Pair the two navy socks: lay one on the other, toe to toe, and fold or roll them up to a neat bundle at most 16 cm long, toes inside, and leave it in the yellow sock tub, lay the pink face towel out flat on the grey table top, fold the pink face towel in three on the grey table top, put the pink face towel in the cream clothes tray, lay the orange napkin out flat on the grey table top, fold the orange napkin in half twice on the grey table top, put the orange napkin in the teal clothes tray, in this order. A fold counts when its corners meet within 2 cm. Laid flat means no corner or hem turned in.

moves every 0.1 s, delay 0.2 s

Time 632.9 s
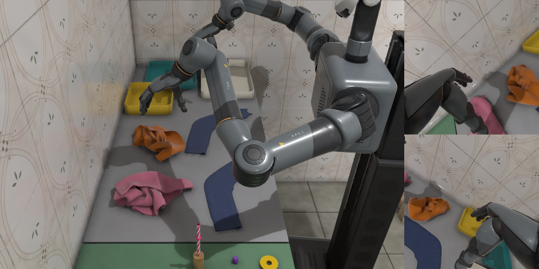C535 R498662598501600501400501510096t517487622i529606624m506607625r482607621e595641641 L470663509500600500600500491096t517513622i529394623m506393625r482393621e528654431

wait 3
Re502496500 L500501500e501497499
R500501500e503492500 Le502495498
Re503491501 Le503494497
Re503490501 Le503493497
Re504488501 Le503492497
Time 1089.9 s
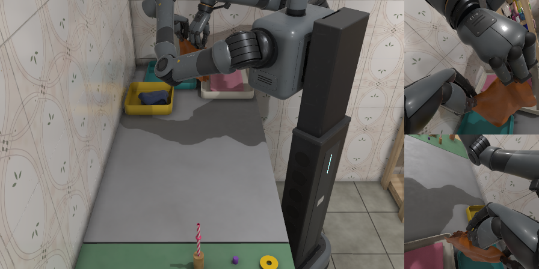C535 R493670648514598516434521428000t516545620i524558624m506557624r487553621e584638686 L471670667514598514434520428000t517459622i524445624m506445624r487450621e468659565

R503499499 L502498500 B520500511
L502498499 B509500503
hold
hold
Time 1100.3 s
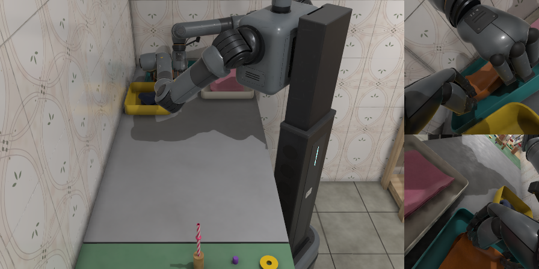C535 R475724673499596527500527404000t516545620i524558624m506557624r487553621e558657680 L445724673500597526501526403000t517459622i524445624m506445624r487450621e471680553

hold
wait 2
R500500501 L500499501
R501499502t504513494i499489496m500494498r500502500 L500498502t503480491i499512495m500505497r500498500
R501498503t502499500i500498499m500502499r499508500 L500497503t501495497i500501498m500498499r499492500
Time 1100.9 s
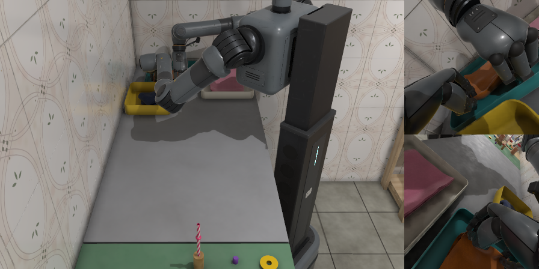C535 R475724673499596526500526404000t516545620i524558624m506557624r487553621e558657680 L445724673500597526501526403000t517459622i524445624m506445624r487450621e471680553

R500497504t501485503i501507500m500508500r499509500 L500497503t500510501i501491500m500491500r499490500
R500497504t501481504i501509501m500510501r499507499 L500498503t500514502i501489501m500490501r499487500
R500498503t501481503i501510501r499508500 L500498503t500516502i501489501m500491501
Rt500491501i500505501 Lt500508501i500495501m500496501r499494500
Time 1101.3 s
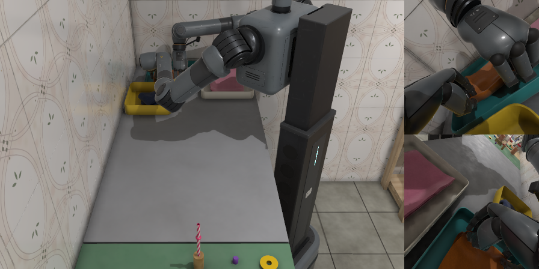C535 R476723675499596527500527404012t517534622i525563624m506563624r486561621e558656681 L445723674500597526501526403011t517466623i525438624m506437624r486440621e471679554

R500499500t500498500m500501500 L500499501t500502500i500499500m500499500
hold
Ri500499500
hold
hold
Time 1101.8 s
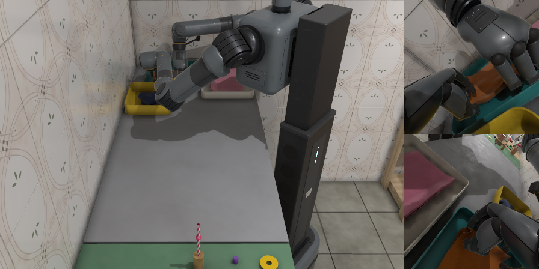C535 R476723675499596527500527404024t517526624i525567625m506567625r486567621e558656681 L445723675500597526501526403023t517473623i525433625m506434625r486434621e471679554

R500494501498500500500 L500494501498500500500
R500487501497500500500e500492503 L500486501497500500500
R500482502495500500500 L499480501495500500500
R500479501494500500500 L500478501494500500500
R500478503492500500500 L500476503492500500500
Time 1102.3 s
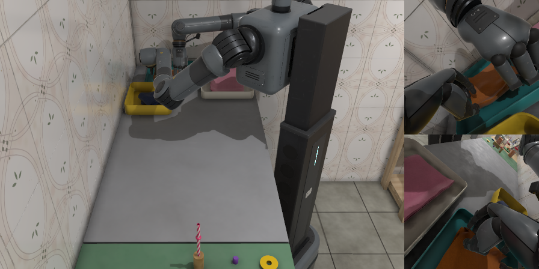C535 R475718675499597522501522403024t517526624i525567625m506567625r486567621e558654682 L445718675500598521501521402023t517473623i525433625m506434625r486434621e469676556

R500477505491500500500 L500476505491500500500
R500476507491500500500 L501476506490500500500
R500476508491500500500 L501477507491500500500
R500480507492500500500 L501479507492500501500
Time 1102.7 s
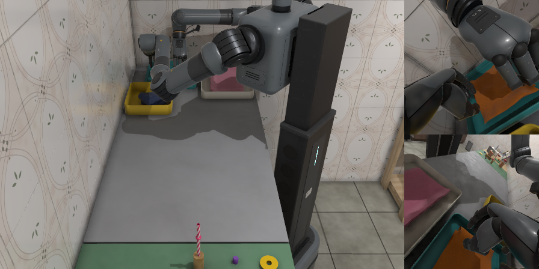C535 R475708677499599510501510401024t517526624i525567625m506567625r486567621e558651683 L445708676500600509501509400023t517473623i525434625m506434625r486434621e466670562

R500485505494500500500 L500484505493500500500
R500491503496500500500 L500491502
R500497501
hold
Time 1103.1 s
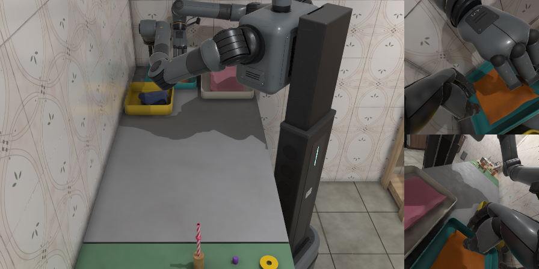C535 R475701679499600501501501400024t517526624i525567625m506567625r486567621e557649683 L445701678500600500501500400023t517473623i525434625m506434625r486434621e464664568

L500499500
R500500499t500497500i500503500m500503500r500503500
R503501495499500500500t500492500i501508500m500508500r499509500
R505503490497500501500t500487500i501514500m500513500r499511500
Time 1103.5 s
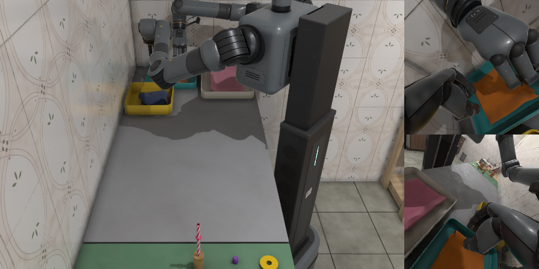C535 R475701679499600500501500400025t517526624i525567625m506568625r486567621e556649683 L445701678500600500501500400023t517473623i525434625m506434625r486434621e464664568

R507504485495500502500t500483500i502517500m500515500r499512500
R508506481494500502500t500482500i502518500m500516500r499515501
R508509480493501503500t500481500i502517500m500518500r498518501
R507510482492501503500t500486500i501514500m500516500r498518500e513510501
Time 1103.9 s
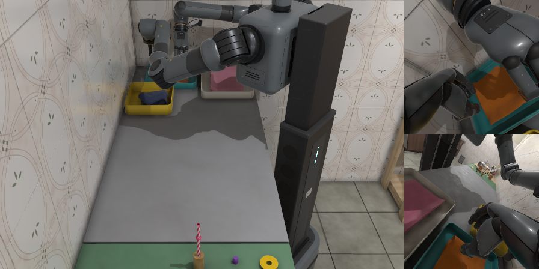C535 R478704671496600493500493400066t517506624i527589625m506587625r484585622e561652684 L445701678500600500501500400023t517473623i525434625m506434625r486434621e464664568

R506511484492500502500t500491500
R504513486493500502500
R503514488493501503500
R503515491492501503500
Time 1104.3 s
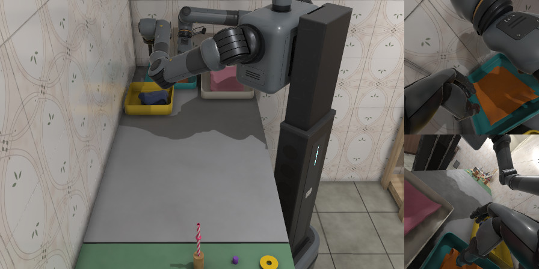C535 R480708665493598483500483401090t517494624i528600625m506600625r483600622e565657684 L445701678500600500501500400023t517473623i525434625m506434625r486434621e464664568

R502518493492500503500
R501520494492501504500
R501517495493501503500
R502512497495501502500
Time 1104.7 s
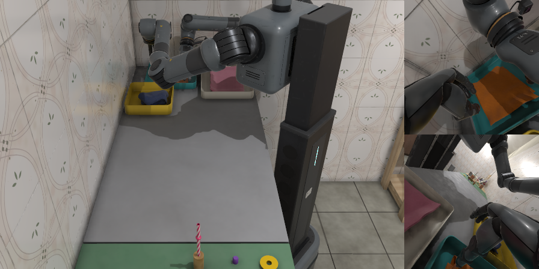C535 R481716661487595471500470405090t517494624i528600625m506600625r483600621e567663681 L445701678500600500501500400023t517473623i525434625m506434625r486434621e464664568

R501507499
hold
R500500500
hold
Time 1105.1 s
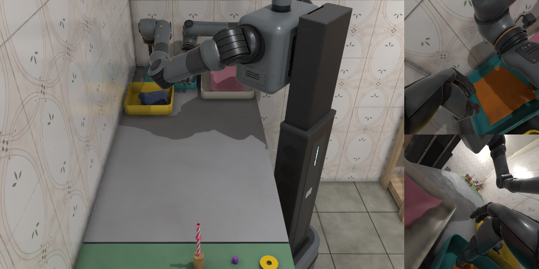C535 R481719661486594468500467405090t517494624i528600625m506600625r483600621e567665680 L445701678500600500501500400023t517473623i525434625m506434625r486434621e464664568

hold
R500503501
R500506502
R500508501
R500507501
R500505501
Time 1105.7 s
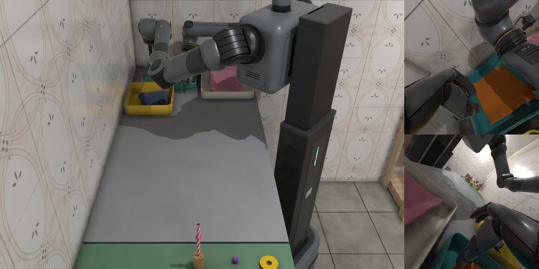C535 R481720661486594468500467405090t517494624i528600625m506600625r483600621e567665679 L445701678500600500501500400023t517473623i525434625m506434625r486434621e464664568

hold
hold
hold
hold
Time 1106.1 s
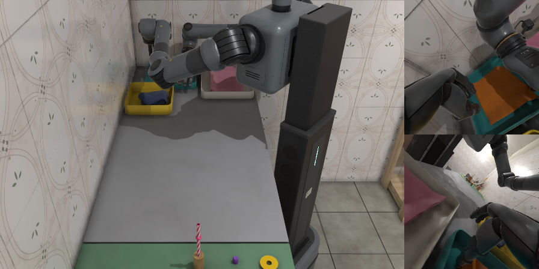C535 R481722661486594468500467405090t517494624i528600625m506600625r483600621e566666679 L445701678500600500501500400023t517473623i525434625m506434625r486434621e464664568

R500500500
R500501500
hold
R500501499
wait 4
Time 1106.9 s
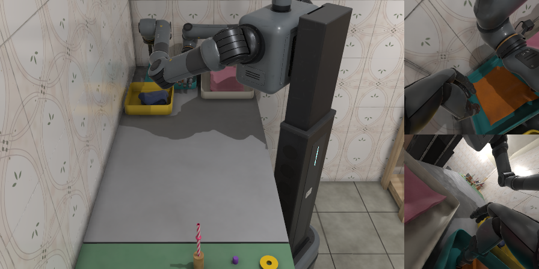C535 R481723661486594468500468405090t517494624i528600625m506600625r483600621e566666678 L445701678500600500501500400023t517473623i525434625m506434625r486434621e464664568

R500501500
hold
R500502500
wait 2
R500502500499500500500
R500501499
R501501497
R500502496
R500501496
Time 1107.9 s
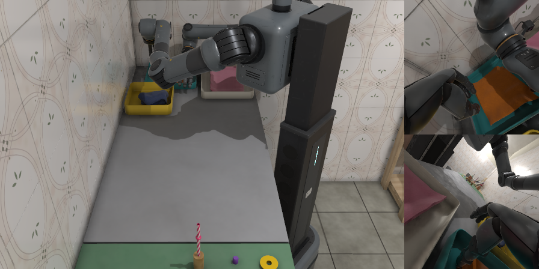C535 R481723661486594468500468405090t517493624i528600625m506600625r483600621e566666678 L445701678500600500501500400023t517473623i525434625m506434625r486434621e464664568

R500501495t500501500
R501501496
hold
hold
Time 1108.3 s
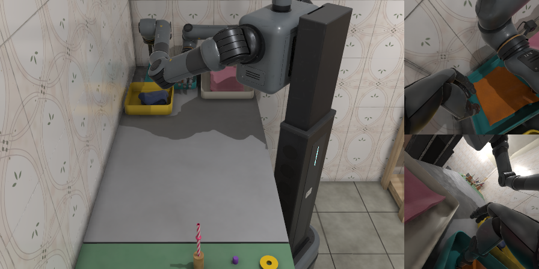C535 R481723659486594468500468405091t516493623i528600625m506600625r483600621e567666678 L445701678500600500501500400023t517473623i525434625m506434625r486434621e464664568

Rt501501500
R500501499
R500501497t502501500
R501501496
R501501497
R501501497t501502501
